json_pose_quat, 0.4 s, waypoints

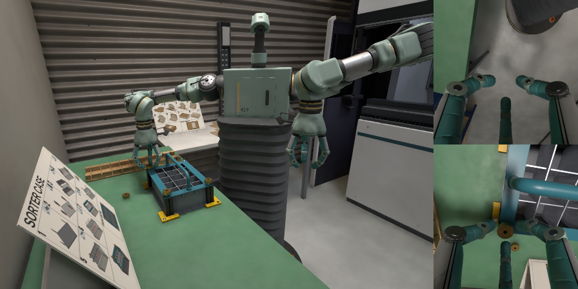R 336 -389 102, -1 0 -100, 91 42 0, 37, tips 0 -27 147, 23 14 146, -23 13 147. L 400 199 196, 0 0 -100, -100 -8 0, 37, tips 0 27 146, 23 -13 146, -23 -13 146. Base. Camera 1091 157 472, -90 -30 -32, -31 95 -3
{"right": {"position": [0.336, -0.389, 0.102], "rotation": [0.002, -0.539, -0.843, 0.001], "gripper": 0.037, "thumb": [0.000, -0.027, 0.147], "index": [0.023, 0.014, 0.146], "middle": [-0.023, 0.013, 0.147]}, "left": {"position": [0.400, 0.199, 0.196], "rotation": [0.000, -0.735, 0.678, 0.003], "gripper": 0.037, "thumb": [0.000, 0.027, 0.146], "index": [0.023, -0.013, 0.146], "middle": [-0.023, -0.013, 0.146]}, "base": [0.000, 0.000, 0.000]}

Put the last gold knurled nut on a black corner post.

{"right": {"position": [0.379, -0.342, 0.142], "rotation": [0.002, -0.452, -0.892, 0.000], "thumb": [0.000, -0.027, 0.146], "index": [0.022, 0.013, 0.146]}, "left": {"gripper": 0.038, "thumb": [0.000, 0.026, 0.146], "index": [0.024, -0.013, 0.146], "middle": [-0.022, -0.013, 0.146]}}
